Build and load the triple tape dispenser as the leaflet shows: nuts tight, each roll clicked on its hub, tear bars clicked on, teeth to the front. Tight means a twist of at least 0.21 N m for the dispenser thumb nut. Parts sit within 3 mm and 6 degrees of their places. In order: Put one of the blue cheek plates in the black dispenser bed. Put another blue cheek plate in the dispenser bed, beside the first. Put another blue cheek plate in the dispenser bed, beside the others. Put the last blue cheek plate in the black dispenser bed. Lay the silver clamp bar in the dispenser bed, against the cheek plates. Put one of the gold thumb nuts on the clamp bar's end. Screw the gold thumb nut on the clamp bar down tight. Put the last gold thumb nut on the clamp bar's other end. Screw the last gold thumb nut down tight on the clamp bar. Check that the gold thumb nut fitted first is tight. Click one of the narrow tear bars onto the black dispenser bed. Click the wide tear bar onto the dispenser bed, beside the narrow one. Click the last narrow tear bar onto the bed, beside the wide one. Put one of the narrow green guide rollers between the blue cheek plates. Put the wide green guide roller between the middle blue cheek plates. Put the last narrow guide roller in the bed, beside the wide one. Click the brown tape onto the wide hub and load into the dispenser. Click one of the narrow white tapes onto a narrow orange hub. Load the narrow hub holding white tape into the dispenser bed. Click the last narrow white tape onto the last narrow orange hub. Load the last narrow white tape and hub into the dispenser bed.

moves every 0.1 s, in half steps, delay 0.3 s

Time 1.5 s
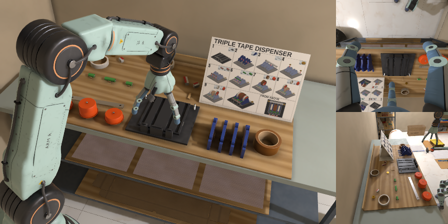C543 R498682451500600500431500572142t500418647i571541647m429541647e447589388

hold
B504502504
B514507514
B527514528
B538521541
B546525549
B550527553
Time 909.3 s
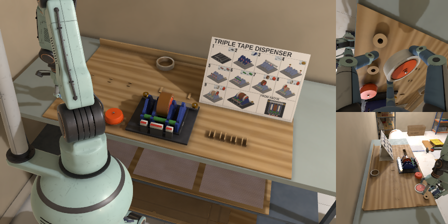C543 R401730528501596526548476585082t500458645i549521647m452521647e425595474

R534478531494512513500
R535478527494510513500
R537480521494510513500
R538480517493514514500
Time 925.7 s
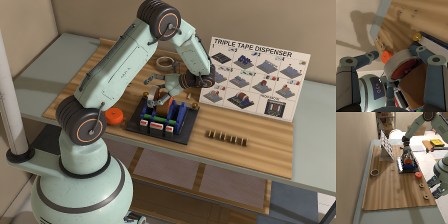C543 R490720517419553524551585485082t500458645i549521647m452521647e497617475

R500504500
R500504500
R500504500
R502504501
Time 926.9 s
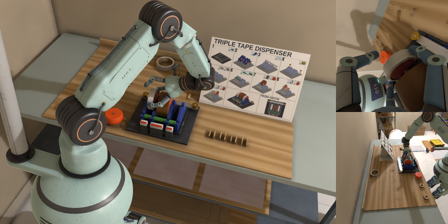C543 R490723517419553524551585485082t500458645i549520647m452520647e498619476

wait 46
R499498502
R497498501
R497500501
hold
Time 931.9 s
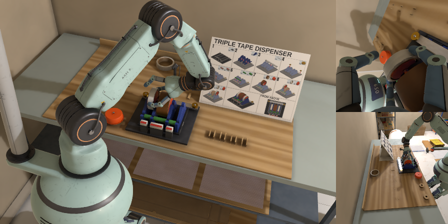C543 R490723517419553524551585485082t500458645i549521647m452520647e498619476

R500502500
R500504500
R500504500
R500504500
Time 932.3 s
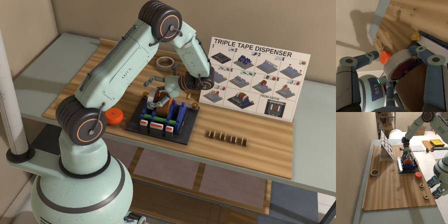C543 R490723517419553524551585485082t500458645i549521647m452520647e498619476

R500504500
R500504500
hold
R500504500
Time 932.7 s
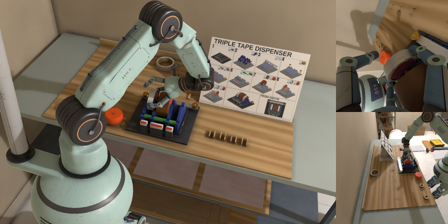C543 R490724517419553524551585485082t500458645i549521647m452520647e498619476

R500504500
R500504500
R501504498
hold
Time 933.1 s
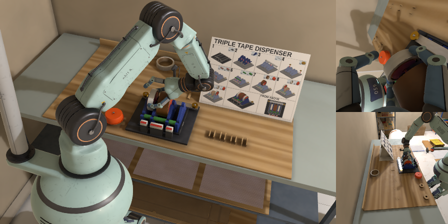C543 R490725517419553524551585485082t500458645i549521647m452520647e498620477

hold
R500500500
hold
hold
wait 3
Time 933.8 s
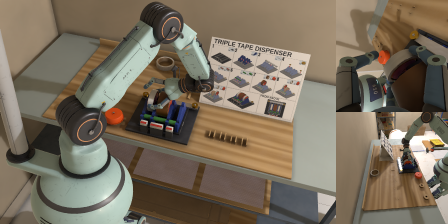C543 R490726517419553524551585485082t500458645i549521647m452520647e499620477

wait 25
R500498500i485495499m517494498
R500496500t500496501i489497500m512497499
R500496500t500484502i501504501m499504501
Rt500473501i512511500m487512500
Rt500476500i514513500m484513500
Rt500484499i512513499m487514499
Ri505507499m494508499
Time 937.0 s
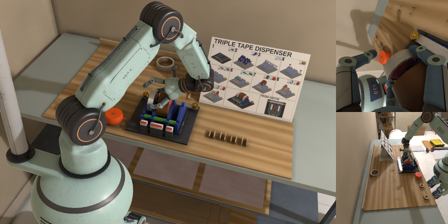C543 R490725517419553524551585485090t500449647i550523647m451521647e498620477

hold
Rm500501500
hold
hold
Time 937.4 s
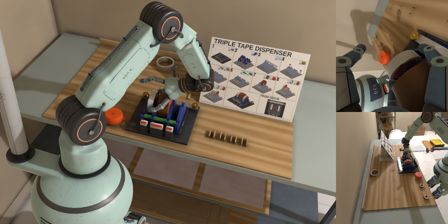C543 R490725517419553524551585485128t500429647i563536647m437536647e498620477

hold
R500486500
R498470499
R498466499
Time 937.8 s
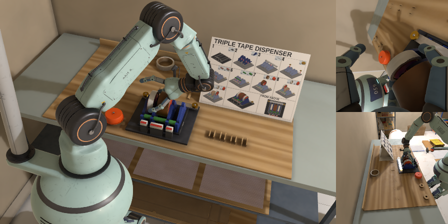C543 R490725517419553524551585485129t500428646i562536647m437536647e498620477

R498466499
R500466500
R500468500
R499480502
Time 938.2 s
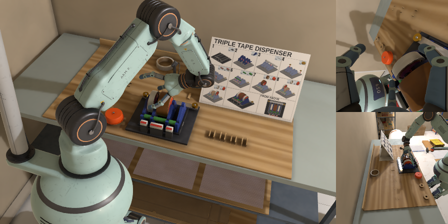C543 R490719517419553524551585485129t500428646i562536647m437536647e496617475

hold
hold
hold
R499480502501496496500
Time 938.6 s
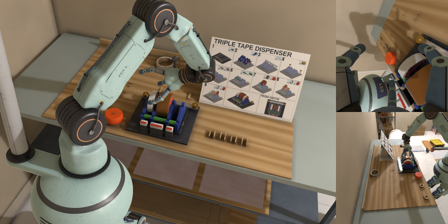C543 R490714517419553524551585485129t500428646i562536647m437536647e494613473

R499460504504490493500t500505500i496498500m504497500
R499452508506486489500
R499456515507482486500t500505500i496498500
R500466525508478484500t500500501
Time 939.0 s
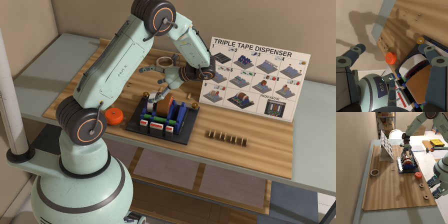C543 R490711518419554523553584487128t500428646i562536647m437536647e492612473

R500480536510476482500t500504501i492495501m508496501
R500492549511476481500t500499500i497498500m503499500
R500502555511476481500t500506500i490494501m510495501
R501508553511476481500t500500499i503502499m498501499
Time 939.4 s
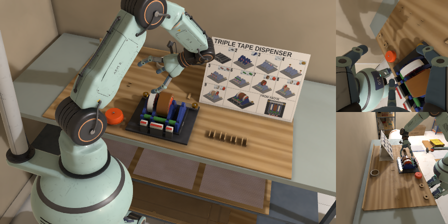C543 R490703522423562514563578500119t500432647i558534647m441534647e486606472

R501510551511476481500
R498508548511476481500i506503499m495503499
R496508547511476481500
R498510550511476481500t500499500
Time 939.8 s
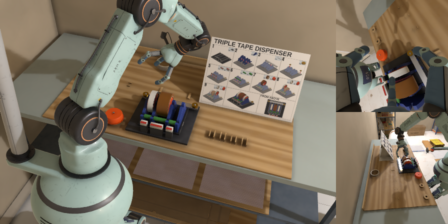C543 R490703533431572506572567519108t500436647i553530647m447531647e483608477

R499510552511476481500
R499510551511476481500
R498510548511476481500
R498510548511476481500
